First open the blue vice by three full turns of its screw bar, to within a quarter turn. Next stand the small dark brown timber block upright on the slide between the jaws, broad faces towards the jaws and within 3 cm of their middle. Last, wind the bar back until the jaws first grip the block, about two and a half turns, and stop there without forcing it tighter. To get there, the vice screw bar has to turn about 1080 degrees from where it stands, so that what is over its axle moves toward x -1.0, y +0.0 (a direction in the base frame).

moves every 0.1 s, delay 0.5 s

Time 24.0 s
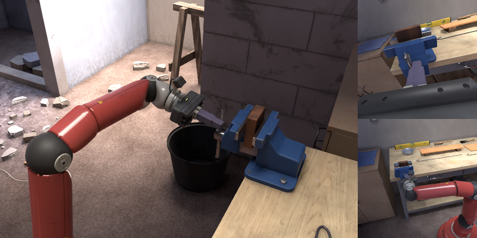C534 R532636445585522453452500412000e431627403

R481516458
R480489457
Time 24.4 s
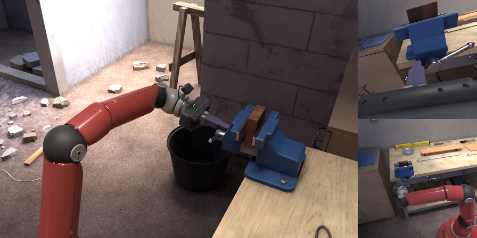C534 R537648453586519453452500412000e435629411

R503449497
R512452514
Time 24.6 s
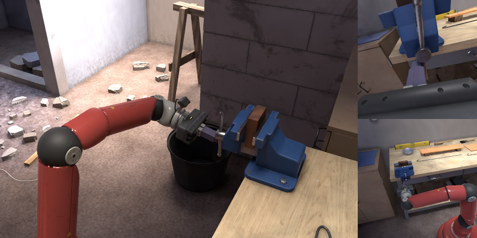C534 R534656448587519454453499412000e432627406

R520469530
R524497541
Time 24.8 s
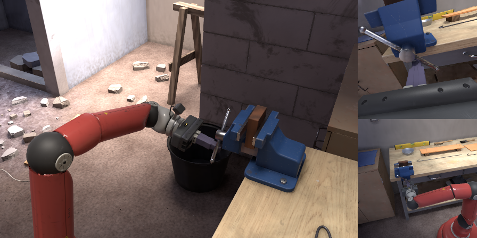C534 R530655441587520455454499411000e428626398

R523520538
R519537530
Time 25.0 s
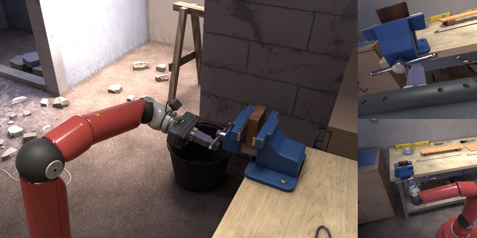C534 R528647437587522455454499411000e426625393

R508548512
R497551495
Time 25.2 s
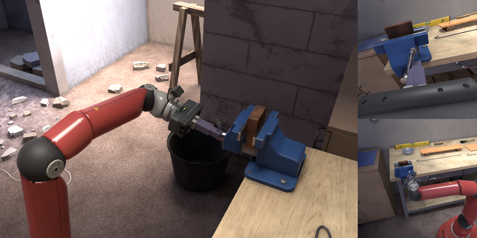C534 R530637439586522454453500412000e428626396

R487544476
R482532464
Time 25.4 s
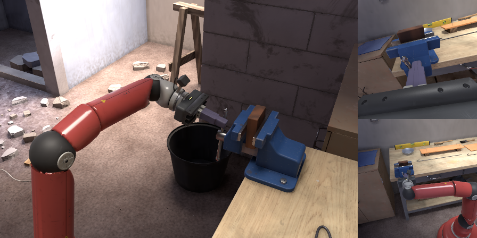C534 R534636446585522453452500412000e432627405

R480506459
R480487460
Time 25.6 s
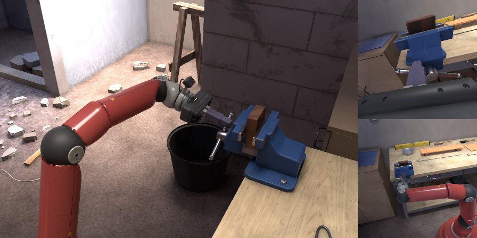C534 R538642452585520452451500413000e435629411

R485477469
R491476480
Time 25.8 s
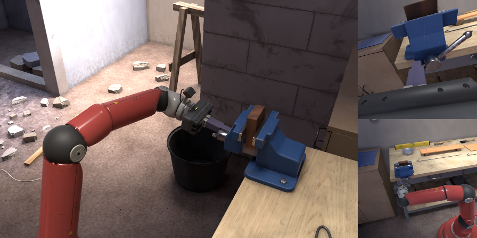C534 R538650451586519453452500412000e435628410

R496485490
hold
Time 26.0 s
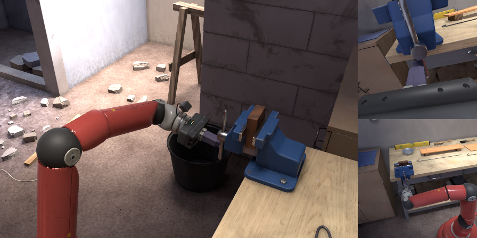C534 R535657446587519454454500411000e432627405

R500499499
hold
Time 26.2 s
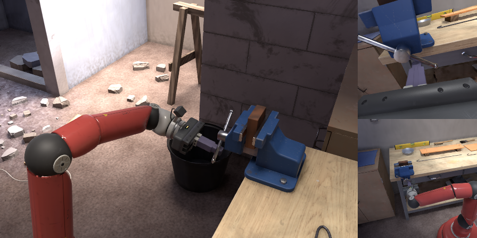C534 R531655439587520455454499411000e428626397

hold
hold
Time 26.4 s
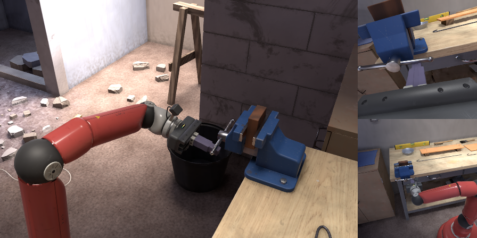C534 R529650434587521454453500412000e426625393

R500498499
R500496499
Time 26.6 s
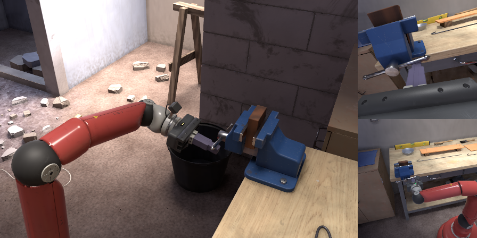C534 R528649433586521454453500412000e425625392

R500494499
R500493499
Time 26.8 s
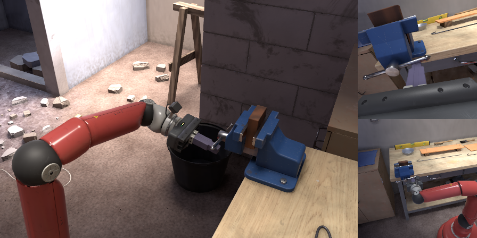C534 R529649433586521454453500412000e426625392

R500492498
R500491498
R500491498
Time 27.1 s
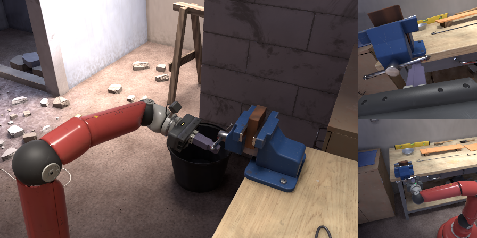C534 R528649433586521454453500412000e426625392

R500491498
R500492498
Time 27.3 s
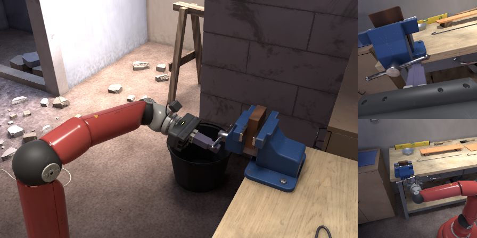C534 R529648433586521454453500412000e426625392

R500492499
R501492500
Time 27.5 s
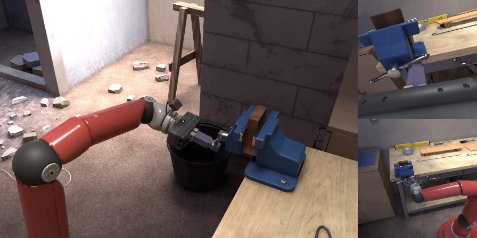C534 R529647434586521454453500412000e425625392

R499500498
R499502497
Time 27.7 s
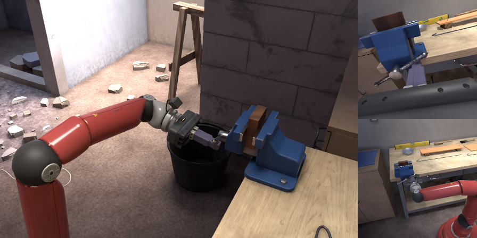C534 R529645434586521454453500412000e425625392

hold
hold
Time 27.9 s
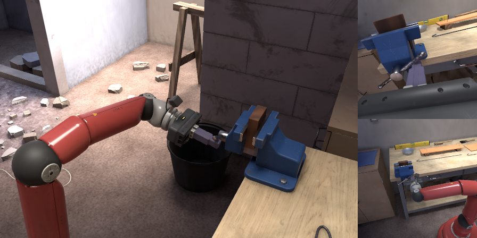C534 R529644434586521454453500412000e425625392

hold
hold
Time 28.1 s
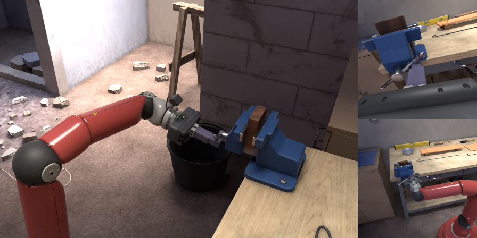C534 R529643434586521454453500412000e425625392

R492501502
R484503507
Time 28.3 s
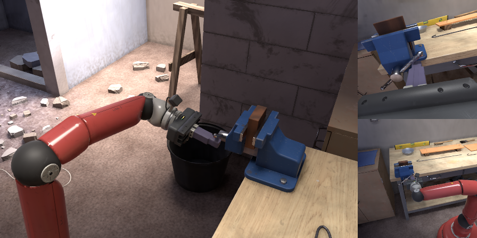C534 R528644433586521454453500412000e425625391

R474502513
R469501516
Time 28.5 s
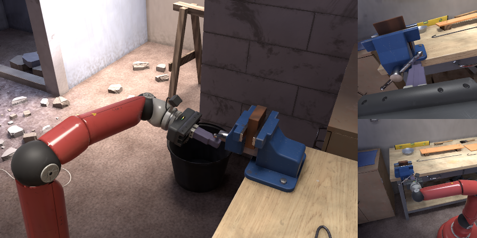C534 R529644433586521454453500412000e425625392

R477500511
hold
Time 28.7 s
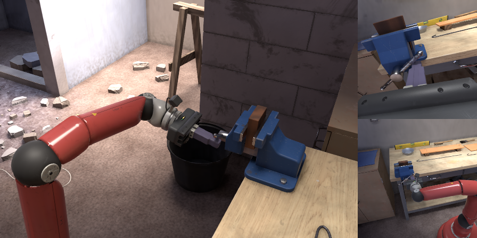C534 R529644433586521454453500412000e425625392

R500500498
hold
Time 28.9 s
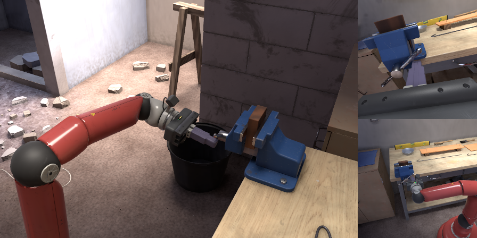C534 R526644435586521454453500412000e425625391

hold
hold
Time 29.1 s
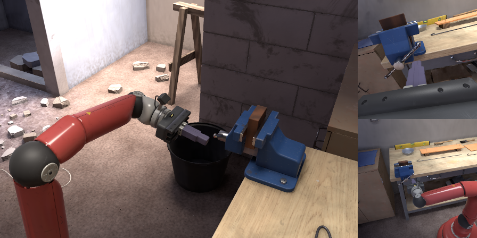C534 R519645438586520454453500412000e424625391

R494499504500500500540
R487499508500500500540
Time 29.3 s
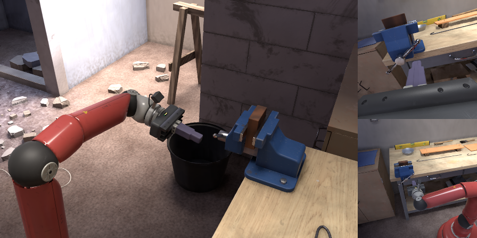C534 R517645440586520454453500412000e424625391

R482499510500500500540
R482499509500500500540
R484500507500500500540
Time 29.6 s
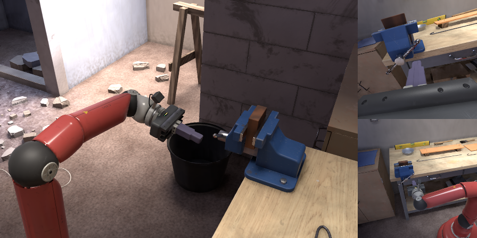C534 R517645440586521454453500412000e424625391

R487501505500500500540
R492500502500500500540
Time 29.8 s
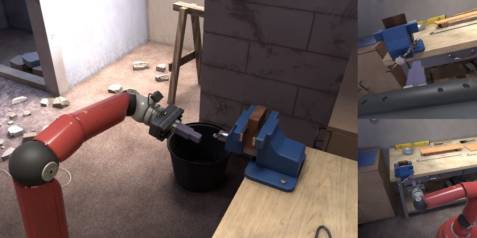C534 R515645441586521454453500412000e424625391

R498500500501500500540
R500499498501500500540
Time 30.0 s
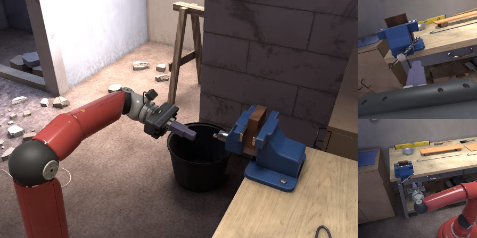C534 R511645443586520454453500412000e424625392

R501500498500500500540
R500500499500500500532
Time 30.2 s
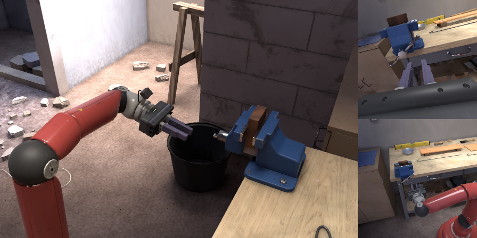C534 R508645445586520454453500412028e424625392

R501500499
hold
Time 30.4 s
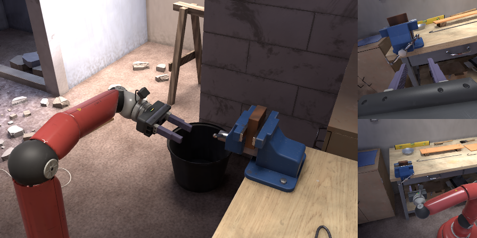C534 R507645445586520454453500412049e424625392

hold
hold
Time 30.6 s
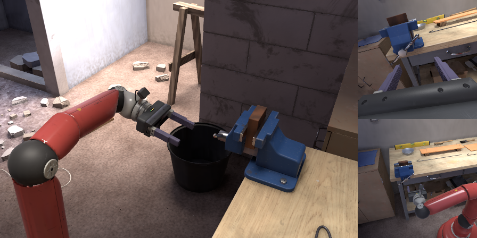C534 R507645445586521454453500412085e423625392

hold
hold
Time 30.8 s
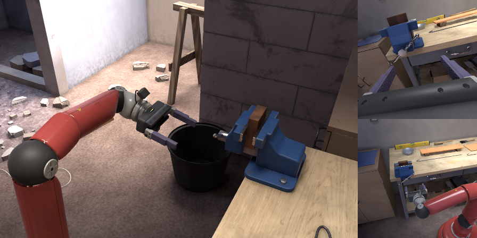C534 R507645445586520454453500412110e423625392

hold
hold
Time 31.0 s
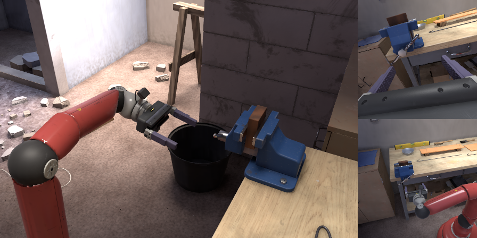C534 R507645445586520454453500412110e423625392

hold
hold
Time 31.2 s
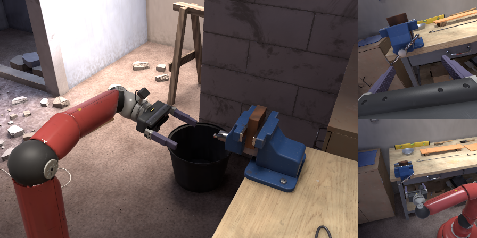C534 R507645445586520454453500412110e423625392

hold
hold
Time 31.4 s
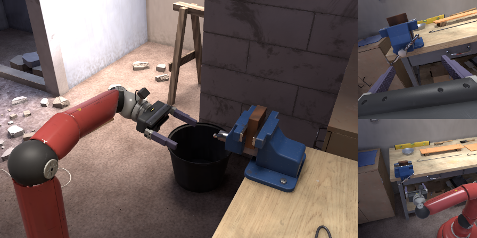C534 R507645445586520454453500412110e423625392

hold
hold
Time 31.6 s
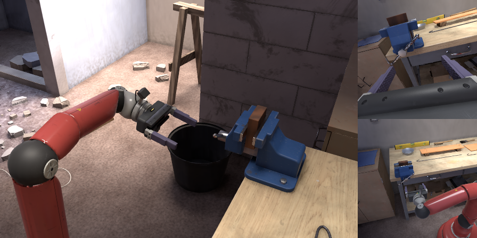C534 R507645445586520454453500412110e423625392

done
